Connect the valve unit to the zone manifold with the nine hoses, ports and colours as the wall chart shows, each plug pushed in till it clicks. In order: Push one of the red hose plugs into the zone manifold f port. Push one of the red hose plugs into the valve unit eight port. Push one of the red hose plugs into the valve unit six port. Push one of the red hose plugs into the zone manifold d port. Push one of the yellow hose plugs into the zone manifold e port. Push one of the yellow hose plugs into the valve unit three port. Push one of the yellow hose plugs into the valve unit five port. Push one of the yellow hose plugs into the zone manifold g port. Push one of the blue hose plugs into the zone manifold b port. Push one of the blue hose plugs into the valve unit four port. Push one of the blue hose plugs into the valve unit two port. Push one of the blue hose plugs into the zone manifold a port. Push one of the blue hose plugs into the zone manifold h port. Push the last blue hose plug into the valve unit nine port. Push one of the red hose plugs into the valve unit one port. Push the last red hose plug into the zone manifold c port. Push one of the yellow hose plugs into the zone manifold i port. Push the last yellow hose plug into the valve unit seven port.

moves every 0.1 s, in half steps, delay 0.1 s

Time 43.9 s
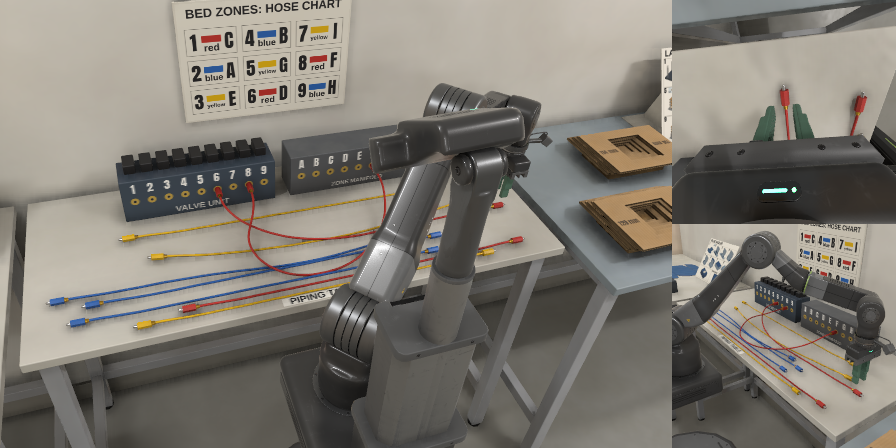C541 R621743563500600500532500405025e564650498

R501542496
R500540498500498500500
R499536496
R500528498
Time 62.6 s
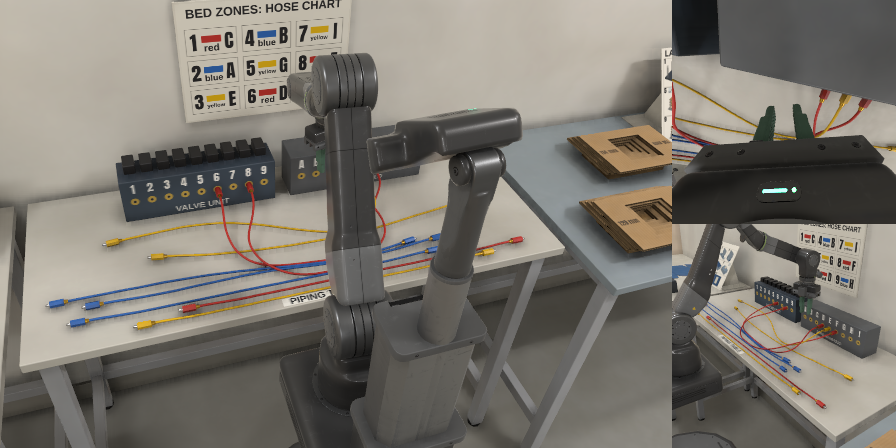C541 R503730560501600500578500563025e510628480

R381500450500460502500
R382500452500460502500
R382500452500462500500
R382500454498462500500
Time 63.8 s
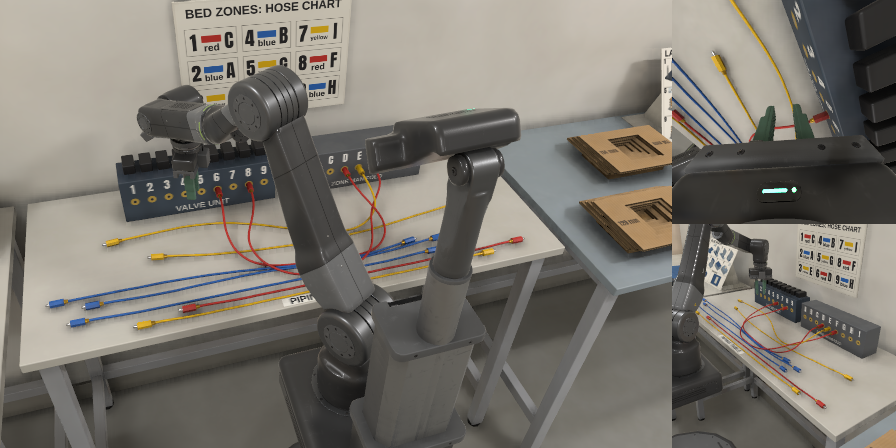C541 R424730529501600500500500600025e479630465

R384496451500460502500
R384498453499460502500
R389506454498462500500
R395514457500466500500
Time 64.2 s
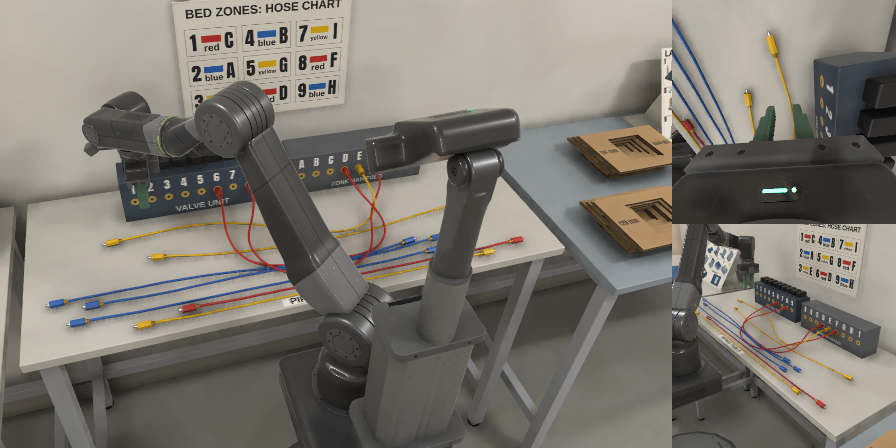C541 R398730518501600500471500596025e466637462

R418532464500476502500
R445548476500488502500
R473552488500494502500
R490546494
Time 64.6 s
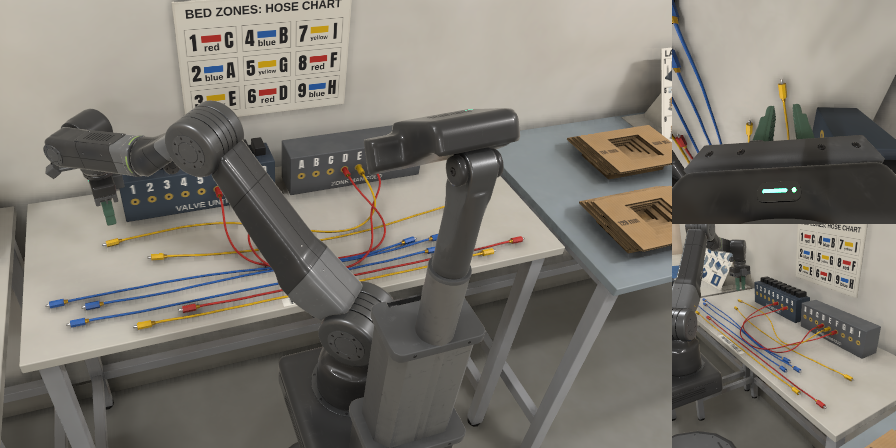C541 R382738512501600500456500590025e453646461

R499526496
hold
hold
hold
hold
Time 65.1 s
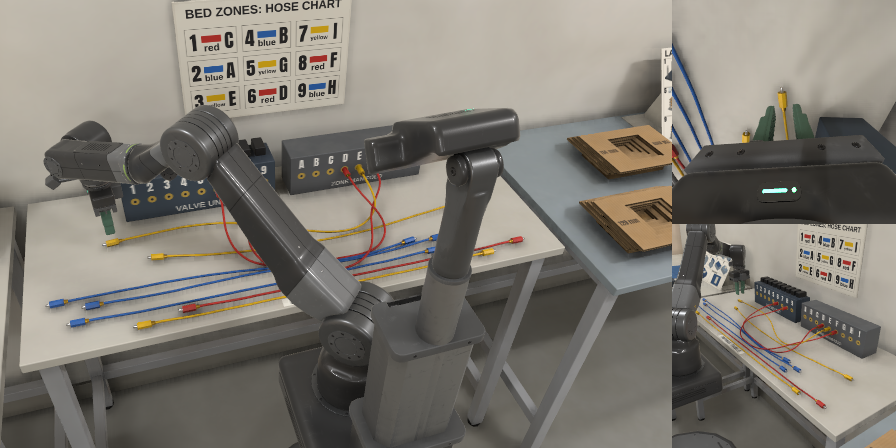C541 R381743511500600500456500590025e451648461

R504498499
R504498501
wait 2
R504498499
hold
R502500500
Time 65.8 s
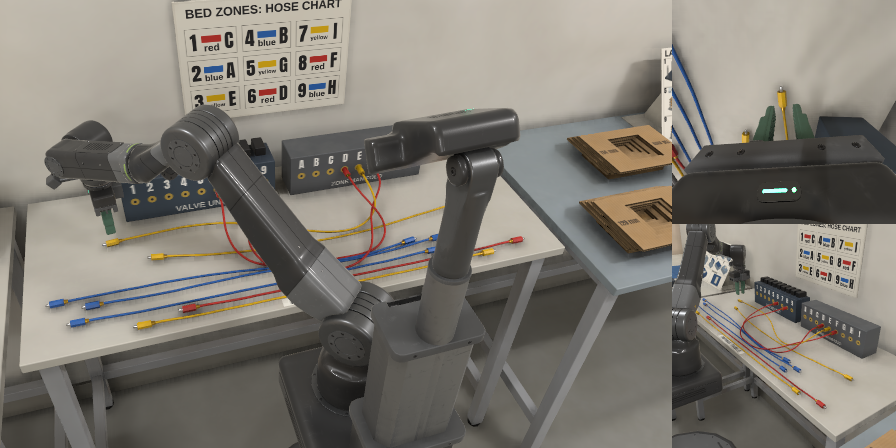C541 R381743511500600500456500590025e451648462

R501514498
R503528497
R503538495
R503542497
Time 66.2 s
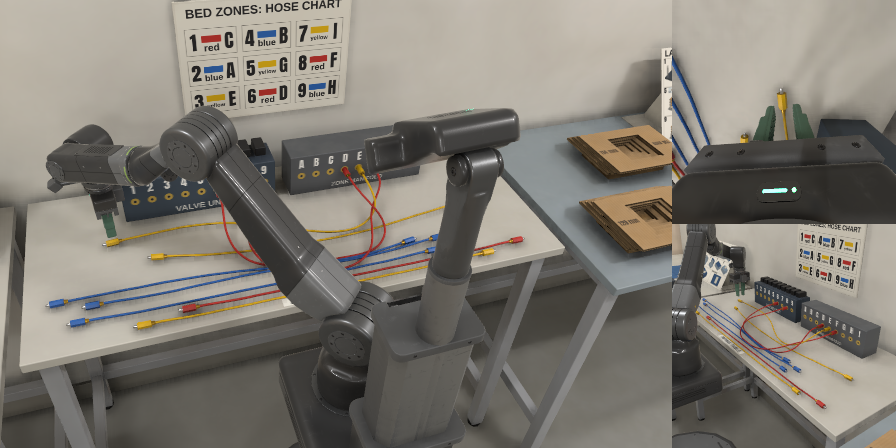C541 R382747511500600500456500590025e450649462

R501536498
R502526500
R503512497
hold
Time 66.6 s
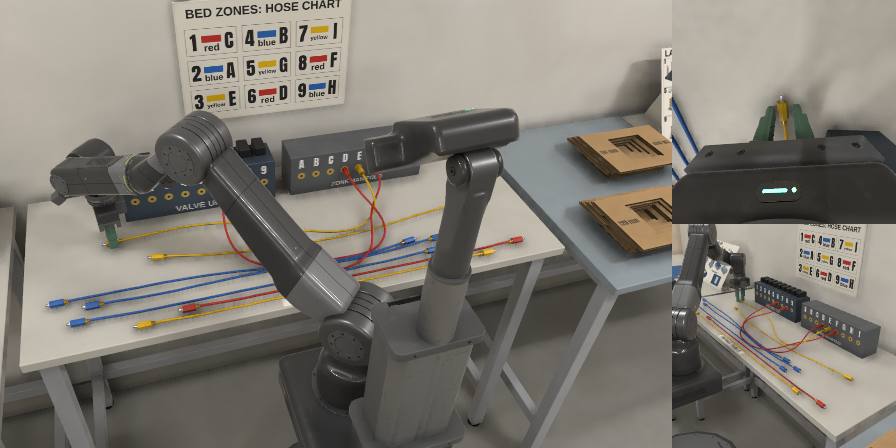C541 R382755511500600500456500590025e448652463

R502498500
R502498500500500500475
R502498500
hold
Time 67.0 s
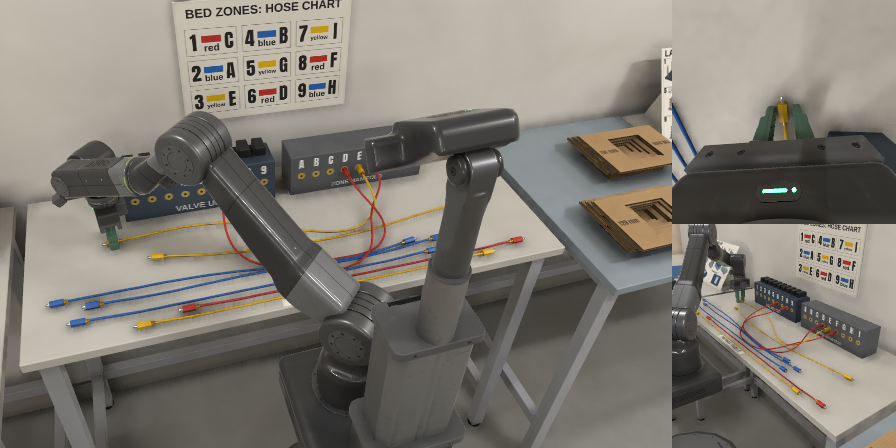C541 R382755511500600500456500590025e448652463

hold
hold
hold
hold
hold
